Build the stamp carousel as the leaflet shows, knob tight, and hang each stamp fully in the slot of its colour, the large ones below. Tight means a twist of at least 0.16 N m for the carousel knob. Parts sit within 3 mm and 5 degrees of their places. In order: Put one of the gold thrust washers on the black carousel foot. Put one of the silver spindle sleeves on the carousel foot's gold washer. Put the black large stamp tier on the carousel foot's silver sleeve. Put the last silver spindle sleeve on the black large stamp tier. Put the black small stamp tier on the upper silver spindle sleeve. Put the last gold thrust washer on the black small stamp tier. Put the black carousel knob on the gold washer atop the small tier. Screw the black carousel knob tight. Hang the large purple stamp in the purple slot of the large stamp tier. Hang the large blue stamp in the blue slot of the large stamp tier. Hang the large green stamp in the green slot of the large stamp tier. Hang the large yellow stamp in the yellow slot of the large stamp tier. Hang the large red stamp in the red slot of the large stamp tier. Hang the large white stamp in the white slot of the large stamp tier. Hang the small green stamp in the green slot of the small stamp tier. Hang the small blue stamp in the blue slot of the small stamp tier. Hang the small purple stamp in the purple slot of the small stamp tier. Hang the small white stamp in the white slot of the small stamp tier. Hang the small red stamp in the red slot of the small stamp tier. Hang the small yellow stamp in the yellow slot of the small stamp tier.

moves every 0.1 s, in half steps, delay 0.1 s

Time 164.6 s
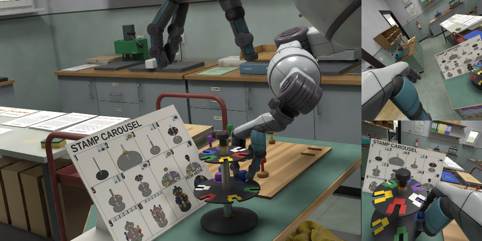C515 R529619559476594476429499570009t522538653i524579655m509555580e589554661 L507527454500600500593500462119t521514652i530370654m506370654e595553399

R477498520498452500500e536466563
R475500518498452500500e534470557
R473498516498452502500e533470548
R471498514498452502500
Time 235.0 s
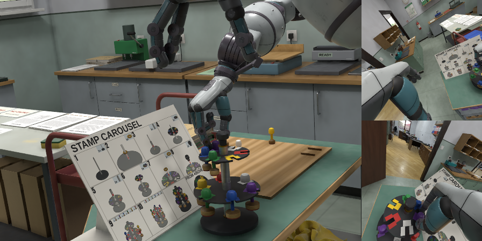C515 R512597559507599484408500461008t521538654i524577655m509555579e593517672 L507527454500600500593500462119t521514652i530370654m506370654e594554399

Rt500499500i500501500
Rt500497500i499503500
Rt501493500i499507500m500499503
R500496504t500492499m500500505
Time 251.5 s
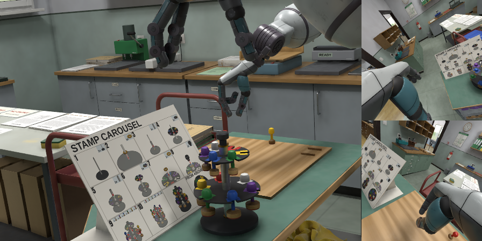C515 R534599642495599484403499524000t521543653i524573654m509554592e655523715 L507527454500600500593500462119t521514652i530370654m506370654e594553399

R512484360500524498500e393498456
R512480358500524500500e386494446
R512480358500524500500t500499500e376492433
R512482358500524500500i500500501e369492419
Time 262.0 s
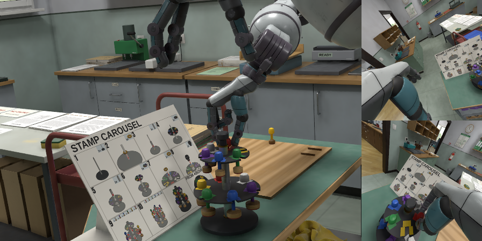C515 R520596559496599484403500524006t521539653i524575655m509556578e589522667 L507527454500600500593500462119t521514652i530370654m506370654e594554399

R480500503498454500500e520500527
R480500503498454502500e518498523
R478502500498454500500
R480502499498454500500
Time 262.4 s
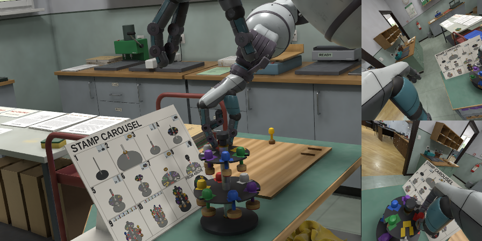C515 R516596559501599484400500492006t521539653i524575655m509556578e593521672 L507527454500600500593500462119t521514652i530370654m506370654e594554399

R480502495498456500500
R482502495498458500500
R488502495498474500500e500498500
R494500498498490502500e500496500
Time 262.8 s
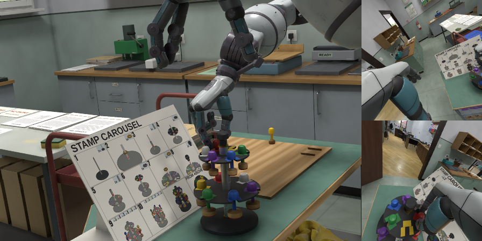C515 R512597559507599485407500462006t521539653i524575655m509556578e594521673 L507527454500600500593500462119t521514652i530370654m506370654e594554399

hold
R502500500498500500500
hold
hold
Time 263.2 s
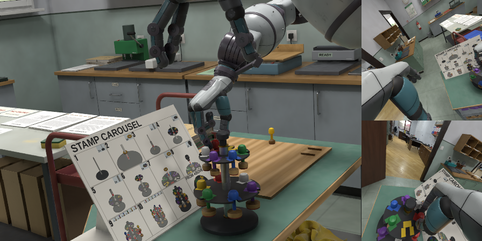C515 R512597558506598484408499461006t521539653i524575655m509556578e594520673 L507527454500600500593500462119t521514652i530370654m506370654e594554399

hold
hold
R500502500
R502502500
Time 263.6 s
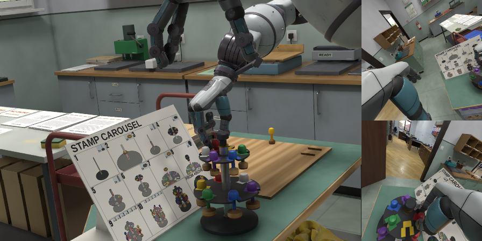C515 R512597558506598484408499461006t521539653i524575655m509556578e594521673 L507527454500600500593500462119t521514652i530370654m506370654e594554399

hold
hold
hold
R500502496t501504499i501497499
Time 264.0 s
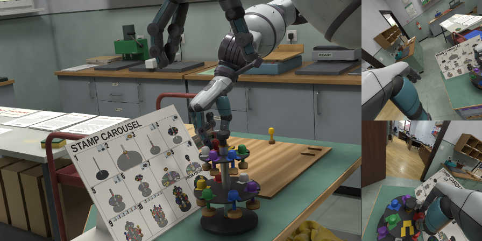C515 R512597558506598484408499461006t521539653i524575655m509556578e594521673 L507527454500600500593500462119t521514652i530370654m506370654e594554399

Rt501500500i500499500
R502500496t500499500i500501500
hold
R500500500t500499500i500501500
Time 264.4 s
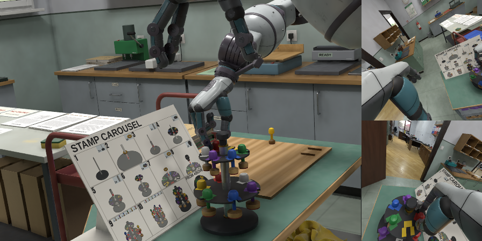C515 R512597558506598484408500461008t521537653i524576655m509556578e594521673 L507527454500600500593500462119t521514652i530370654m506370654e594554399

Rt500499500i500501500
Rt500495500i499505500m500500501
R498498502t501492500i499507500m500500502
R493482518t501492500m500499509
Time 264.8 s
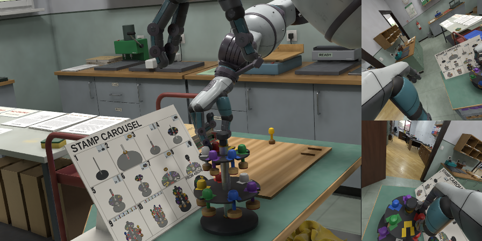C515 R512597558506598484408500461012t521535653i523579655m509556579e594521673 L507527454500600500593500462119t521514652i530370654m506370654e594554399

R487468541t501494500m500499506
R497466574500498500500t500499500m500499509e539478545
R515482601500496500500t500503500m500500506e558486564
R534500621500494500500m500500506e576498582
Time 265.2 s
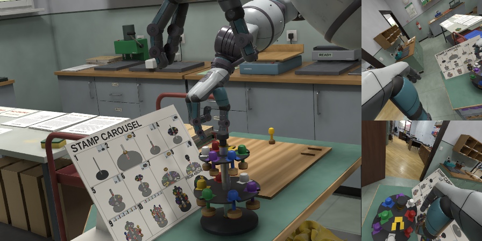C515 R511592568506599484408500460020t522529653i523584655m509554588e597518677 L507527454500600500593500462119t521514652i530370654m506370654e594554399

R549514630500494498500e588512586
R555522632500494498500m500500502e600516587
R555524632500492498500e603516579
R555524630500492498500e603516571
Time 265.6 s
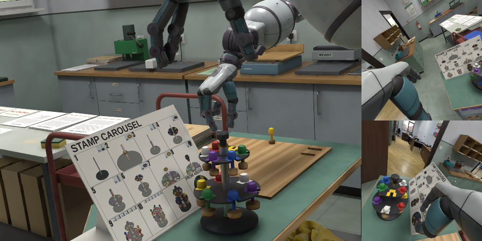C515 R521594594507599484410499456017t522532653i523584655m509554592e615519695 L507527454500600500593500462119t521514652i530370654m506370654e594554399

R557526630500492498500e606520566
R555524630500492498500e606522558
R555526632500492498500e607522552
R555524632500494498500e603522543
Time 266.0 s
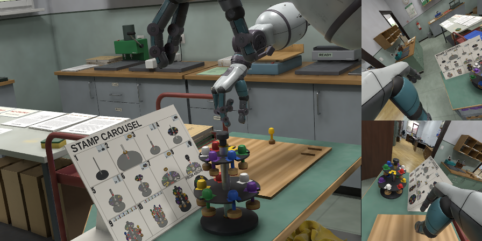C515 R532599621508599485413499451017t522532653i523584655m509554592e637523708 L507527454500600500593500462119t521514652i530370654m506370654e594554399

R555526632500494498500e602524537
R553522630500492498500e596522529
R555524630500492498500e591520522
R555524630500492498500e587518518
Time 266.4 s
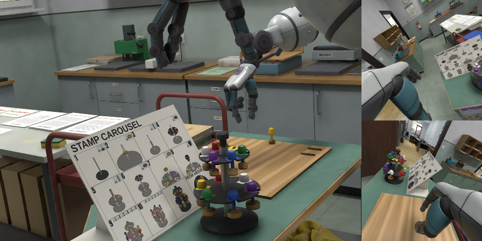C515 R544604648508599485415499447017t522532653i523584655m509554592e658528716 L507527454500600500593500462119t521514652i530370654m506370654e594554399

R555526632500492498500e579518514
R555524630500492498500e572514509
R555522630500494498500e566510507
R555524630500494498500e558510504
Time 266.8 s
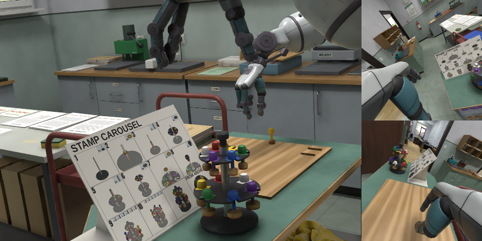C515 R555609674509599485418499443017t522532653i523584655m509554593e676531720 L507527454500600500593500462119t521514652i530370654m506370654e594554399

R553526628500494498500e548510503
R546520614500494500500e534506502
R538516593502494500500
R520508554
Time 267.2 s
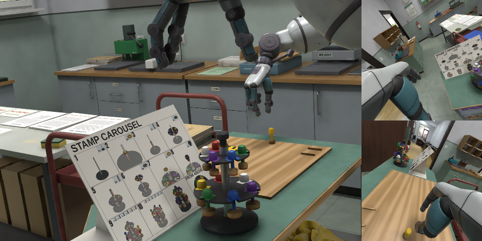C515 R566614699510598485421499439017t522532653i523584655m509554593e686533720 L507527454500600500593500462119t521514652i530370654m506370654e594554399

hold
hold
R498500498500500498500
hold
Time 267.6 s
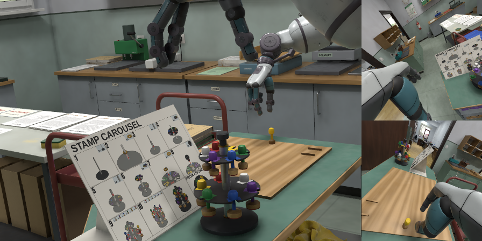C515 R568614703510599486421499438017t522532653i523584655m509554593e688534720 L507527454500600500593500462119t521514652i530370654m506370654e594554399

hold
R507524490
R515550481
R520568475
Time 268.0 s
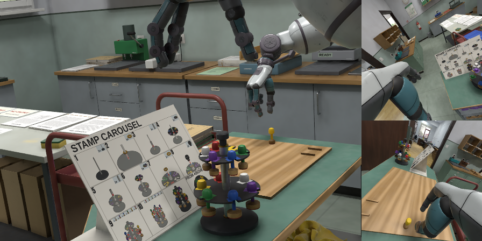C515 R569617702511598486421500438017t522532653i523584655m509554593e688534720 L507527454500600500593500462119t521514652i530370654m506370654e594554399

R518568477
R513560483
R509546491e498508498
R502524496e494498500
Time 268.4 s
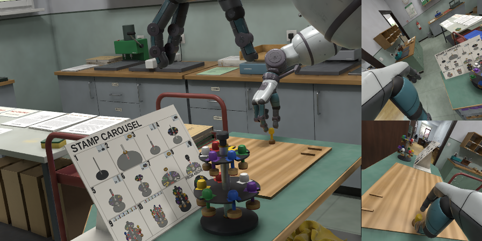C515 R572630698511598486421500438017t522532653i523584655m509554593e689538720 L507527454500600500593500462119t521514652i530370654m506370654e594554399

Re498498500
hold
hold
hold
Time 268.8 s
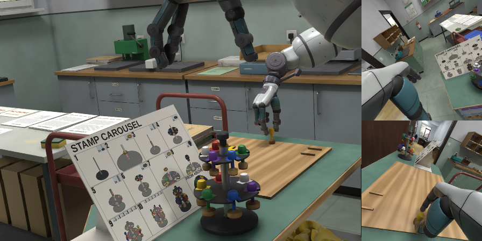C515 R572632698511598486421500438017t522532653i523584655m509554593e688539720 L507527454500600500593500462119t521514652i530370654m506370654e594554399

hold
R500502498t499503500i500495500
R498504498t500507500i501493500
Rt500510500i501493500
R500502500t500505500i501493500
